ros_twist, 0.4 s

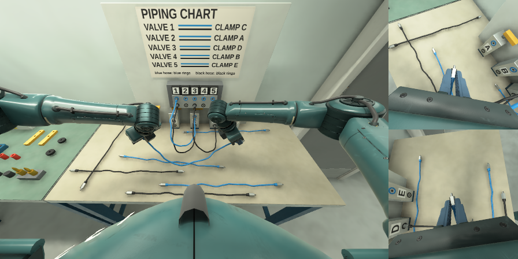R 474 -194 135, 10 -55 -83, -98 -19 0, 11. L 472 217 166, 39 42 -82, 73 -69 0, 11. Base. Head 0 45. Camera 111 0 567, 71 0 -71, 0 -100 0

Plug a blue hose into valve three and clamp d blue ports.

right_twist: {linear: {x: 0.059, y: 0.009, z: 0.057}, angular: {x: 0.01, y: -0.02, z: 0.68}}
right_gripper: {position: 0.000}
left_twist: {linear: {x: 0.062, y: -0.079, z: 0.113}, angular: {x: 0.00, y: 0.00, z: -0.45}}
left_gripper: {position: 0.000}
cmd_vel: {linear: {x: 0.000, y: 0.000}, angular: {z: 0.000}}
head: {pan: 0.00, tilt: 0.00}
